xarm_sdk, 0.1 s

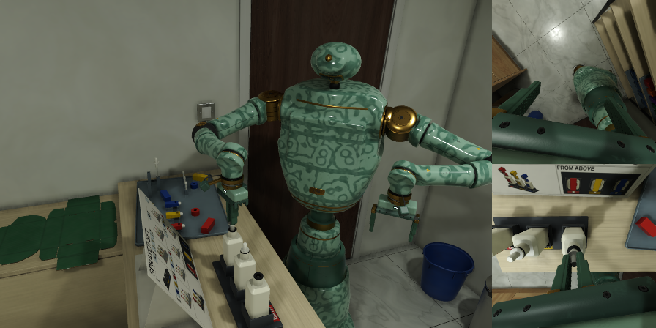R 514 -174 1054, 0 0 -100, -54 -84 0, 11. L 270 282 991, 0 0 -100, 0 -100 0, 110. Base. Camera 1371 265 1694, -82 -38 -42, -42 91 1
right.set_servo_cartesian([514.5, -173.8, 1054.0, 179.9, 0.2, -32.8])
right.set_gripper_position(82)
left.set_servo_cartesian([269.5, 282.2, 991.5, -180.0, 0.0, 0.0])
left.set_gripper_position(850)
base.move(0.0, 0.0, 0.0)

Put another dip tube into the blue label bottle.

right.set_servo_cartesian([514.9, -172.7, 1041.6, 180.0, 0.1, -32.8])
right.set_gripper_position(4)
left.set_servo_cartesian([269.3, 282.1, 991.4, -180.0, 0.0, 0.0])
base.move(0.0, -0.2, 0.0)
